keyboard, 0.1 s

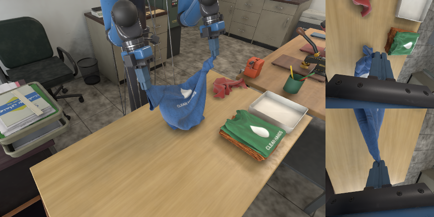R -55 364 529, 25 93 -28, 79 -36 -50, 3. L 232 363 779, 24 93 -28, 61 -37 -70, 3. Base. Camera 650, 0 66 75, 100 0 0

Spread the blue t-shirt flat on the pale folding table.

L> x3 B -7 -14 -0.2
